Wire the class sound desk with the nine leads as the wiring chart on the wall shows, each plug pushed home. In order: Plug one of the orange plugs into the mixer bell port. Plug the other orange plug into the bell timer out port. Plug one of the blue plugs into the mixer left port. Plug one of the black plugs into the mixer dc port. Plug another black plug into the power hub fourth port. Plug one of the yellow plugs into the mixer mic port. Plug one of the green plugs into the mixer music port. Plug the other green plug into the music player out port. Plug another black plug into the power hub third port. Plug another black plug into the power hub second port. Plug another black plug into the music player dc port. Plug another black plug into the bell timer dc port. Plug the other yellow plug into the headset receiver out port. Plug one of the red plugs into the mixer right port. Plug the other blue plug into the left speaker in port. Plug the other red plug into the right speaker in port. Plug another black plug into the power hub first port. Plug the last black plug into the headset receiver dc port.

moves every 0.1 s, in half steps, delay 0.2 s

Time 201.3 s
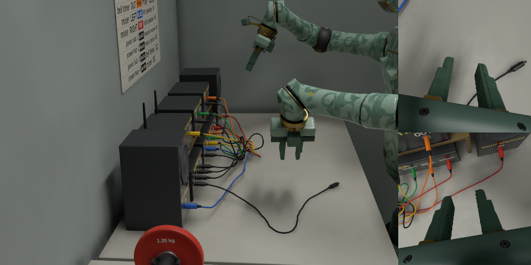C517 R542590735455589507513499599030e615573775 L560627603505588547599500489030e612577529

L560518501496562500500
L560520501496562500500
L564532503497556501500
L566542502497548501500
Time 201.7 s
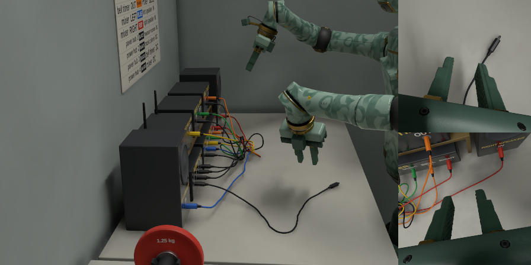C517 R542590735455589507513499599030e615572775 L572631603524589538584500445030e610578530

L555540501500528500500
L539534502500512500500
L520518501
hold
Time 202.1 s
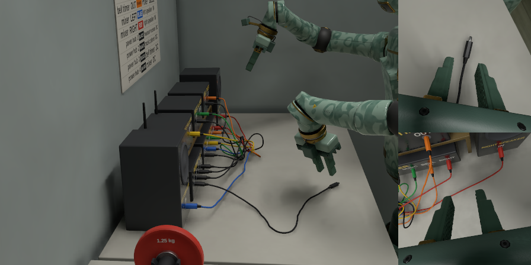C517 R542590735455589507513499599030e615573775 L585639603534590529564500423030e610580531

L500500500
hold
L502502501
L505512503
L510522507
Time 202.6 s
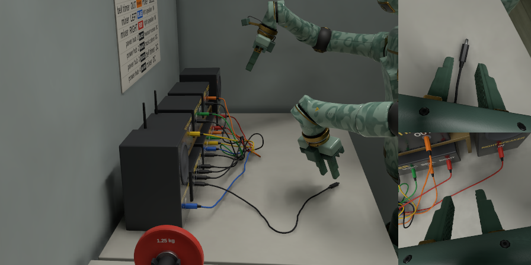C517 R542590735455589507513499599030e615573775 L586641603534590528564500423030e610580530

L513530511
L514536512
L513532511
L509522509
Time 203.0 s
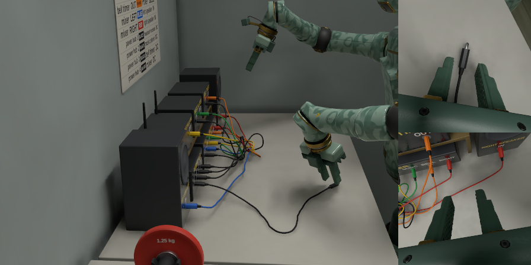C517 R542590735455589507513499599030e615573775 L588647605534590528564500423030e609582531

L504512504
L502504501500500500470
hold
hold
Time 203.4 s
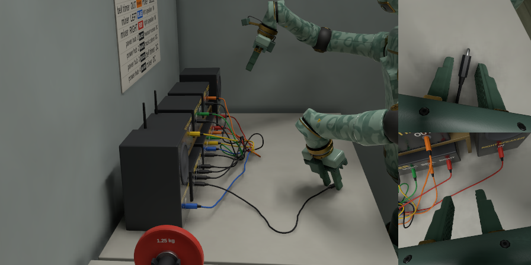C517 R542590735455589507513499599030e615572775 L590651607534590528564500423028e608584532

hold
L500500500
L496480498
L491456496500496500500
L474432494500482500500
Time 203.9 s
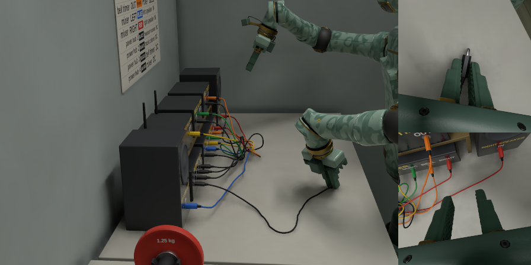C517 R542590735455589507513499599030e615573775 L590650607534590528564500423011e608584532

L457420492500466500500
L443432494500452500500
L435450497501442498500
L432464498501438498500
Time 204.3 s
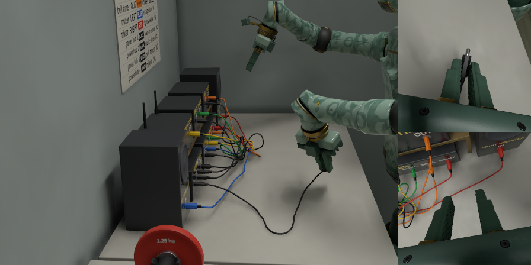C517 R542590735455589507513499599030e615573775 L582635605528590534577500436011e611580530

L430468497502436501500
L430472497501436503500
L431474495499436502500
L431476495500438500500
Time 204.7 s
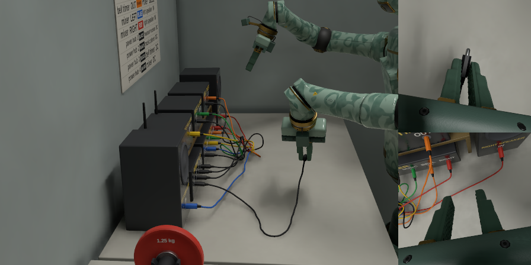C517 R542590735455589507513499599030e615573775 L567628605510589544598500479011e612577529

L430478492502438501500
L429480489501438503500
L431480490499436502500e483492507
L431478490500436500500
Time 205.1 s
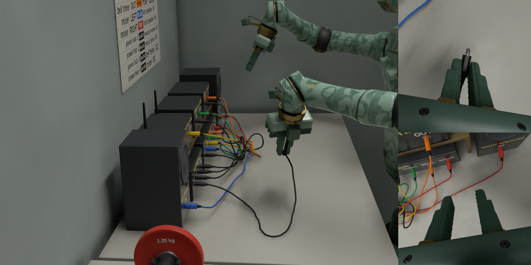C517 R542590735455589507513499599030e615573775 L551623603489589543597500526011e611577530

L434476489499438502500
L433476487499436502500
L435476488499436502500
L435474488499436502500
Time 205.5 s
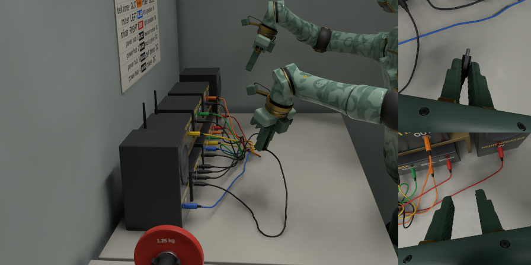C517 R542590735455589507514499599030e615573775 L536618601470589533573500568011e606576532

L433474487499438502500
L428480489499440502500
L419488493499446502500e441486551
L410500502499468502500e440490557
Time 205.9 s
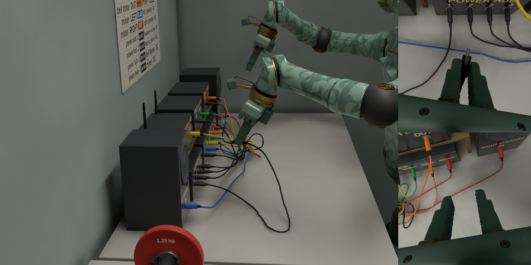C517 R542590735455589507514499599030e615573775 L521613598458589516533499594011e597575538

L411508509499490502500
L426510510
L447508507
L473504505
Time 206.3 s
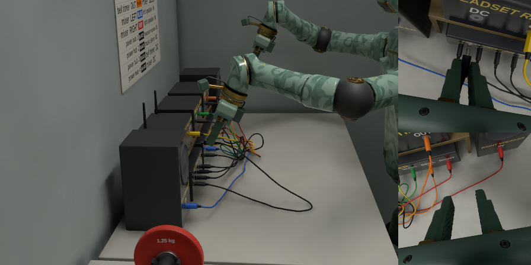C517 R542590735455589507514499599030e615573775 L502613599456589507513499599011e585573550

hold
hold
hold
L502498501
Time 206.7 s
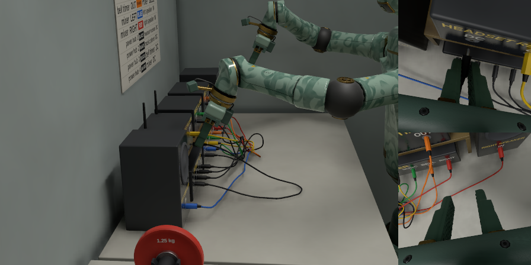C517 R542590735455589507513499599030e615573775 L496614599455589506514500599011e581574555

L498496504
L494492504
L492492503
L492496503
L492498503
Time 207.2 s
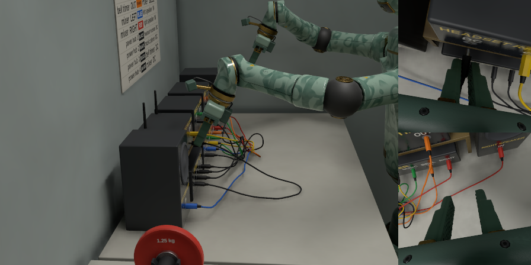C517 R542590735455589507513499599030e615573775 L495613600455589506514500599011e580574556

L490498502
L492498503
L492498503
L490498502
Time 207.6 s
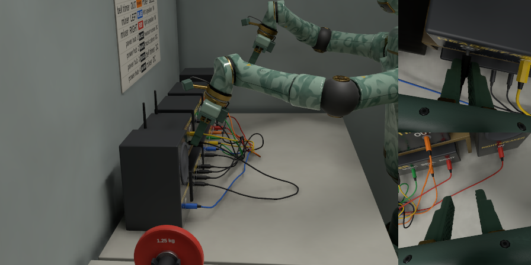C517 R542590735455589507513499599030e615573775 L493613600455589506514500599011e579574558

L487498503
L486498502
L483498503
hold
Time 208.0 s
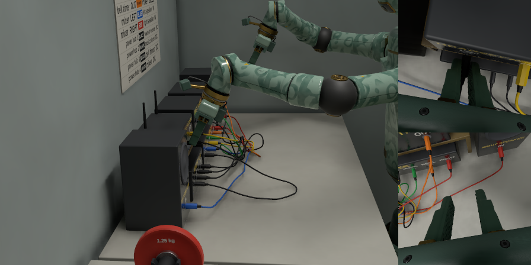C517 R542590735455589507513499599030e615573775 L492613601456590506514500599011e578574560

hold
hold
L495498502
L500496500500500504519
hold
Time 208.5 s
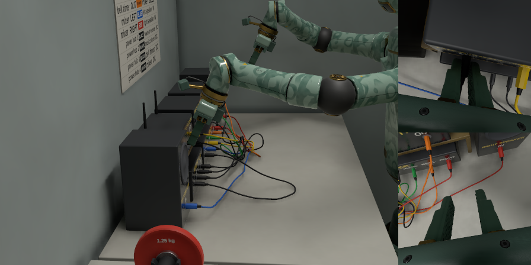C517 R542590735455589507513499599030e615573775 L492613601456590506514500599011e577574561

hold
L503500499
L505496498
L517482497
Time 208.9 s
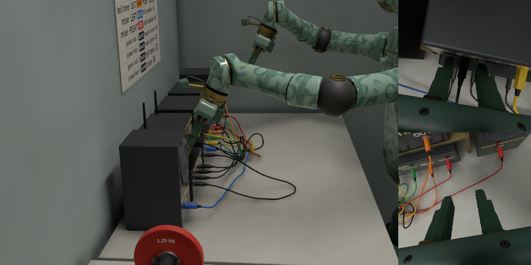C517 R542590735455589507514499599030e615573775 L491613601455589506514500599030e577574560

L531462495
L555446492
L576438491
L591442487
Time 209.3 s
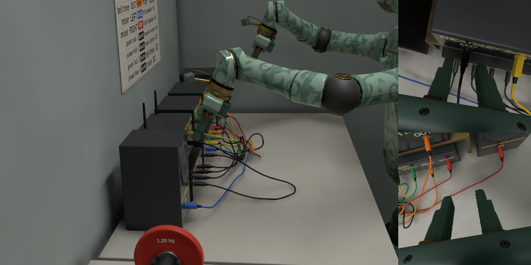C517 R542590735455589507513500599030e615573775 L496607600454589506514500599030e579572557

L601450485
L601458485
L597462485
L575470488
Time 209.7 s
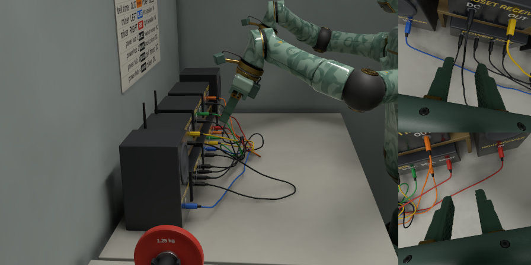C517 R542590735455589506513500599030e615573775 L517595597454588506514501599030e589568546

L555478494
L528490498
L510498498
hold
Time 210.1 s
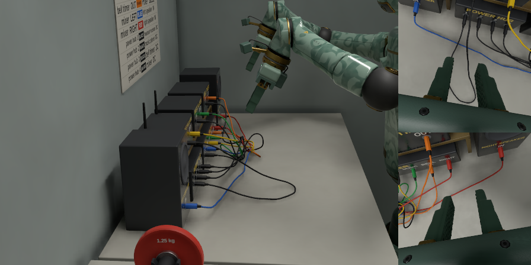C517 R542590735455589507513500599030e615573775 L531590595454589506514501599030e598566538

hold
L502498501
hold
hold
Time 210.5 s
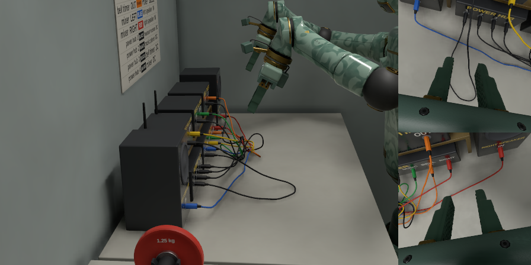C517 R542590735455589507513499599030e615573775 L531590595455589506514500599030e598566538

hold
hold
hold
hold
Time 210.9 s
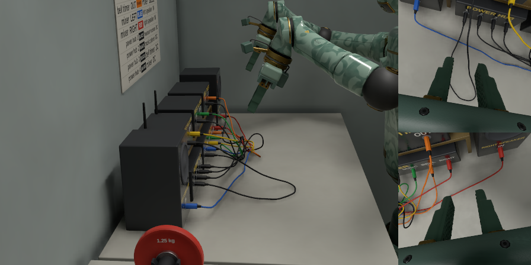C517 R542590735455589507513499599030e615573775 L531590595455589506514500599030e598565538

hold
hold
hold
hold
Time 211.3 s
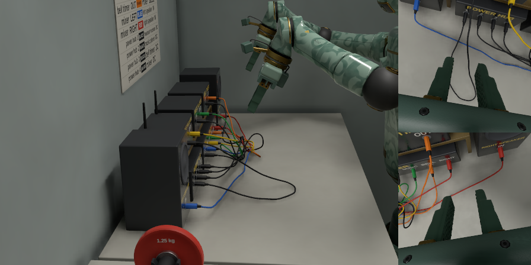C517 R542590735455589507513499599030e615573775 L531590595455589506514500599030e598565538

done
